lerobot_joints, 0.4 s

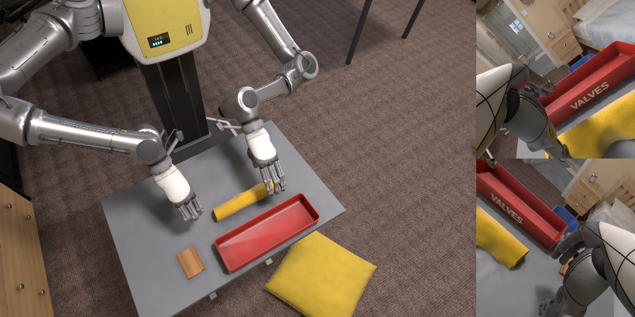R joints 89 61 -102 112 -131 49 -98, 594 -184 103, 0 0 -100, 99 14 0, 68, tips 12 9 134, 25 93 135, 7 93 135, -11 94 132. L joints 41 28 -59 115 2 -89 72, 628 47 104, 24 -2 -97, -97 3 -24, 104, tips 9 8 134, 25 -115 134, 7 -116 136, -12 -120 130. Torso joints 709. Base. Camera 990 -198 891, -49 23 -84, 48 88 -4
{"right_j1.pos": 89.2, "right_j2.pos": 61.5, "right_j3.pos": -102.0, "right_j4.pos": 111.8, "right_j5.pos": -130.5, "right_j6.pos": 49.4, "right_j7.pos": -97.7, "right_grip.pos": 66, "right_thumb_x.pos": 11.7, "right_thumb_y.pos": 8.8, "right_thumb_z.pos": 134.3, "right_index_x.pos": 25.1, "right_index_y.pos": 93.0, "right_index_z.pos": 135.4, "right_middle_x.pos": 6.7, "right_middle_y.pos": 93.1, "right_middle_z.pos": 135.5, "right_ring_x.pos": -11.3, "right_ring_y.pos": 93.7, "right_ring_z.pos": 131.6, "left_j1.pos": 40.7, "left_j2.pos": 28.4, "left_j3.pos": -58.7, "left_j4.pos": 115.2, "left_j5.pos": 1.7, "left_j6.pos": -88.5, "left_j7.pos": 71.6, "left_grip.pos": 100, "left_thumb_x.pos": 9.1, "left_thumb_y.pos": 7.6, "left_thumb_z.pos": 133.7, "left_index_x.pos": 25.2, "left_index_y.pos": -115.3, "left_index_z.pos": 133.8, "left_middle_x.pos": 6.6, "left_middle_y.pos": -116.4, "left_middle_z.pos": 135.6, "left_ring_x.pos": -11.6, "left_ring_y.pos": -119.9, "left_ring_z.pos": 130.0, "t1.pos": 708.6, "forward.pos": 0.0, "left.pos": 0.0, "turn_left.pos": 0.0}

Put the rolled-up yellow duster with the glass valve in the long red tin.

{"right_j1.pos": 88.5, "right_j2.pos": 59.8, "right_j3.pos": -101.1, "right_j4.pos": 111.5, "right_j5.pos": -132.1, "right_j6.pos": 50.7, "right_j7.pos": -95.5, "right_grip.pos": 60, "right_thumb_x.pos": 11.7, "right_thumb_y.pos": 11.8, "right_thumb_z.pos": 134.3, "right_index_x.pos": 25.1, "right_index_y.pos": 91.0, "right_index_z.pos": 135.4, "right_middle_x.pos": 6.7, "right_middle_y.pos": 92.2, "right_middle_z.pos": 135.5, "right_ring_x.pos": -11.3, "right_ring_y.pos": 92.7, "right_ring_z.pos": 131.5, "left_j1.pos": 40.6, "left_j2.pos": 29.0, "left_j3.pos": -58.3, "left_j4.pos": 115.1, "left_j5.pos": 2.8, "left_j6.pos": -88.1, "left_j7.pos": 71.1, "left_grip.pos": 89, "left_thumb_x.pos": 9.8, "left_thumb_y.pos": 2.1, "left_thumb_z.pos": 133.7, "left_index_x.pos": 24.9, "left_index_y.pos": -102.1, "left_index_z.pos": 135.4, "left_middle_x.pos": 6.6, "left_middle_y.pos": -104.2, "left_middle_z.pos": 135.5, "left_ring_x.pos": -11.5, "left_ring_y.pos": -104.2, "left_ring_z.pos": 131.0, "t1.pos": 708.5, "forward.pos": -0.1, "left.pos": -0.1, "turn_left.pos": 0.0}
